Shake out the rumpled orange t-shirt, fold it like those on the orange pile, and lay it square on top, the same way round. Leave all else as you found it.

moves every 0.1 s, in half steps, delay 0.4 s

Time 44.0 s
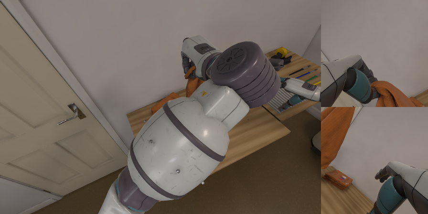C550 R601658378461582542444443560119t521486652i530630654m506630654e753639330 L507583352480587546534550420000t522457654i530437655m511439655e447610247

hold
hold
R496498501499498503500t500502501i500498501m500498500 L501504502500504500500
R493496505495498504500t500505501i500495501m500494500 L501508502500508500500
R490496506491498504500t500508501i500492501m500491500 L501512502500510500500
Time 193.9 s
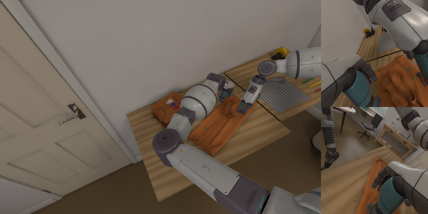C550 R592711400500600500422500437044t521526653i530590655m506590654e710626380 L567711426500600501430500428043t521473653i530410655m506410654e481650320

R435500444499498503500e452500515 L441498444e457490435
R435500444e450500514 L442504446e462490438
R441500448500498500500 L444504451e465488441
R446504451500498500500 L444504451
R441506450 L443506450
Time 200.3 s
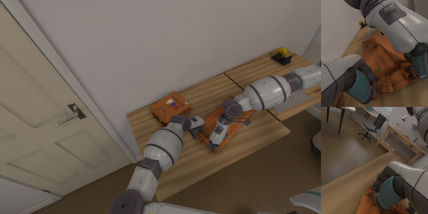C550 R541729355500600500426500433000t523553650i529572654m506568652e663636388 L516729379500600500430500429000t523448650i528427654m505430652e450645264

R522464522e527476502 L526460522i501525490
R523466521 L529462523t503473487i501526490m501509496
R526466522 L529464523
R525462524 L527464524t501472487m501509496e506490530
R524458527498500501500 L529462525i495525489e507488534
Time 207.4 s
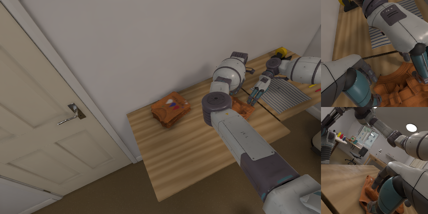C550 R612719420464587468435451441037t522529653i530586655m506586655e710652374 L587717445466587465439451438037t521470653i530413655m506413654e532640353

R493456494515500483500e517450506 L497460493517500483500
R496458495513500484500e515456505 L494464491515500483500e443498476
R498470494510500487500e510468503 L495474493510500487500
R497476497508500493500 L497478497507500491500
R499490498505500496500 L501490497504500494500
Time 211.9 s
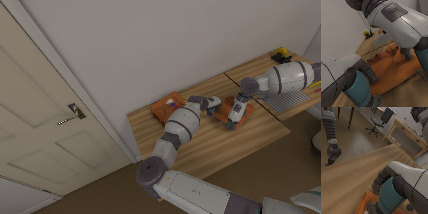C550 R574725386507599507429510430041t521527653i530588655m506588655e691635385 L549725411510599508428513432041t521472653i530411655m506411654e466657295

hold
hold
hold
R501502502t500501501i500498500m500498500 Lt500499500i500501500m500501500
R503502503t500504500i500497500 L503504501t500497500i500502500
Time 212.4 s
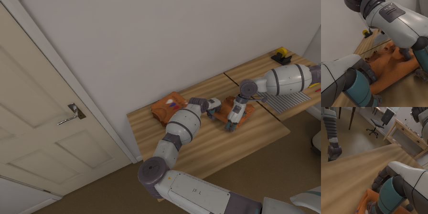C550 R574728386506600506430509429040t522528653i530588655m506588655e691638384 L549728412509599508428512432041t521472653i530411655m506411654e467659295

Rt500501500i500499500 L503504503t501487497i500508498m500504499
R503504503t500503500i500496500m500496500 Lt502478495i500513497m500506498
Rt500503499m500498499 L501502504t503471491i500519495m500509497
R503504503t501511498i500492499m500496499 L501500504t503472490i500519494m500510497
R503504503t500501500i500498500m500497500 Lt502480492i500516495m500509498
R503502503t500502501i500496500m500496500 L501502502t501483494i499515496m500507499
Rt500501501m500496500 L501502504m501505499
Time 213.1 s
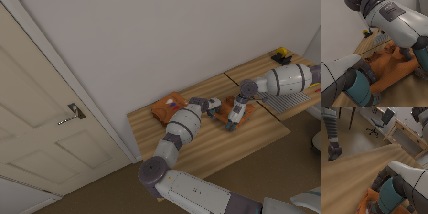C550 R575728387506600507430509429035t521531653i530586655m506586655e691638384 L549728412509599508428512432025t522461651i530418653m506415653e467659296

R501504502i500496500m500495500 Lt501482493i499517495m501506499
Rt500503500i500497500 L503500503t501482493
R503504503t500507499i500495499m500498500 Lt501483494
Rt502521494i500487496m500494498 L503502503m500505499
R503504503t504533488i500479492m500490496 Lt502480492i500519494m500507499
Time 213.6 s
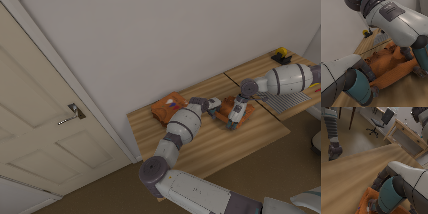C550 R575728387506600507430509429024t521536653i529580655m506580654e692638384 L550728413509599508428512432004t523449649i529425653m506425651e468659296

R503504503t504533486i500479491m500489495 L501504504t502477490i500521493m500508498
Ri499481492m500491496 L501504504t502476489i500522492m500508497
R504504500 L503504503t502474488i500522491m500509496
R505504502t503527488m501492497 L503504503i500522491
Rt504527488i501480492m501491497
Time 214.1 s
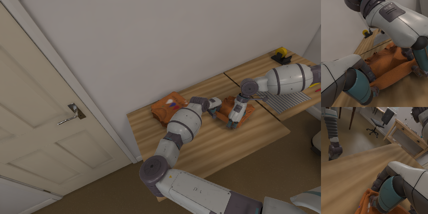C550 R576728388506600507430509429005t522547651i530571653m506574653e692638384 L550728413509599508428512432003t523449650i529425653m506426652e468659297

R503504503i501479492 L501504504t502473488m501508497
Rt504528488 Li499523491
Rm500490496
Ri500478491 Lm501509496
Rt504529487
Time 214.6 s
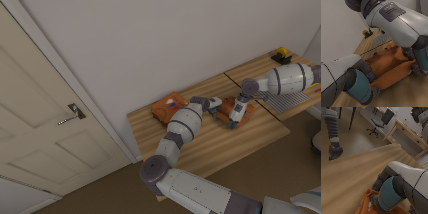C550 R576728388506600506430509429003t522548650i528572653m506572653e693639384 L551728414509599509428512432002t524450650i530426654m505428652e469660298

Rm501490496 Lt502472487i499524490
Rt504530487 Lm500509496
hold
Ri499478491
Rm501489496 L500504500
Ri499477490
R503504503t503531486
R504500505i498477490m500489495e503494501 L501498504498500501500
R507492506498502501500e507490501 L504490505e500488511
R510480509 L508478510497500503500
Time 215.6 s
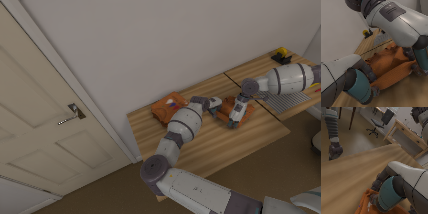C550 R577728388506600506430509429003t523548651i530571654m506571654e693639384 L551728414509599509428513432002t525450650i531426654m506429653e469660298

R513470512499502503500 L512468513
R513462512t504532486m501489495 L516462513497500503500
R515460511498502501500 L515462511497500503500
R514454514496502501500e517478500 L516456513497500503500
R515452516i500476490m500488495e519476499 L515454511495500504500
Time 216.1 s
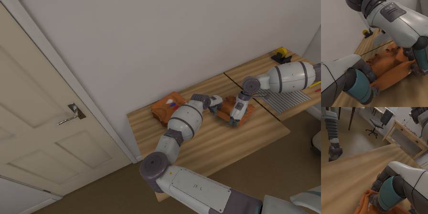C550 R578725390506600506429508430003t522547651i529570654m506571654e694637384 L552725416508599507428511432002t525449650i531426654m506429653e469658300

R513452516498502501500e519476499 L514448514
R513452512497502503500e518480497 L511446511497500503500
R509454505t504533485i490482492m501488494 L509450507497502503500
R505450502m501488494 L507448508497500503500
R502452499498502501500 L507450506497500503500
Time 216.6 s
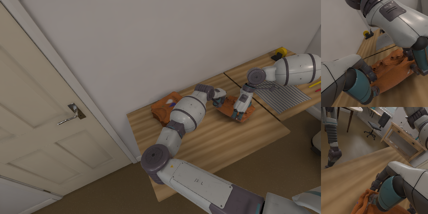C550 R582713394504600504428506431002t523547652i537568654m506571654e699632383 L556714419505600504428506431002t525449650i531426654m506429653e470653306

R501450502i493480490m500487494 L501448504e499468513
R501444502499502503500i494479490 L501444502499500503500
R498440501m501487494e508472499 L498444501499500503500
R497440497501500502500i496478490e506468500 L500442500501500504500m500509496
R495438498501500504500e506470500 L497438499501500504500
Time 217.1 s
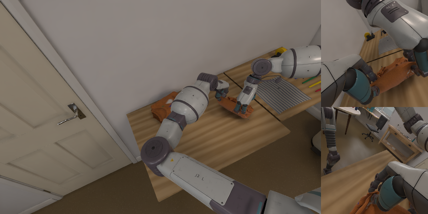C550 R583701395502600502427503432000t518550651i535567654m506571654e704627383 L558700421502600502427503432002t525450650i531426654m506429653e471647310

R495440498e508474499 L499438498501500504500
R496442495501500504500t512533486e506476500 L499442498501500504500
R493442494501500504500e506476500 L499444496501500504500
R493446494501502504500i504477490e502478499 L497448493501500504500
R491450495501502504500m501485493e504480499 L497450493501500504500
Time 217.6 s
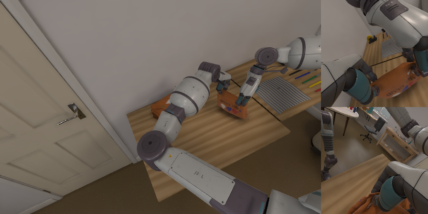C550 R583685394499600503426501432000t513549651i525568654m505571655e706620383 L557684421499600503427501431001t525450650i531426654m505430653e470638312

R493456494501500504500e504482499 L493454492501500504500
R492464490501500504500i500477489e500484500 L490462491501500504500
R486464486503500503500m502485493 L485462489
R478466478503502503500 L475464482501500504500
R472468473503502503500i500476489 L469468476503500503500
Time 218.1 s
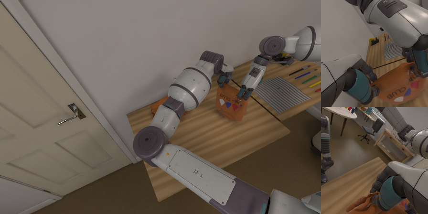C550 R581670393496600505426500433000t515549651i530567654m505571655e707613382 L557670419496600505427500431001t525450650i531426654m505430653e469631313

R467466470503502503500t511534485 L463466472503502503500
R464468469503502503500 L457468468503502503500
R462470465504502505500e479478506 L454468467503500503500
R459474463504502505500e477476507 L454472467503500503500
R459474463504502505500e473478507 L456476466501500504500e471482454
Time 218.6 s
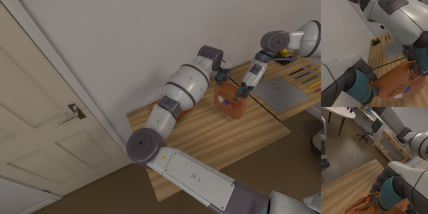C550 R576661388493599508425500434000t515549651i529567654m505571655e706609383 L551661415493599508427500431001t525450650i531426654m505430653e465626309

R457476463e469482508 L459478467501500504500
R459478469503500503500 L464478469501500504500
R466484475 L470484473501500502500
R475486480501500504500 L477486481501500502500
R483490485 L484492487501500502500
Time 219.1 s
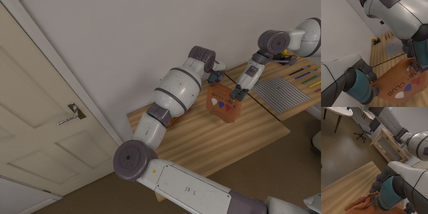C550 R565654379490599511424500435000t515549652i530567654m505571655e700604385 L539653406490599511427500432001t525450650i531426654m505430653e458623297

R491496493 L493496492
R497498499
hold
hold
hold
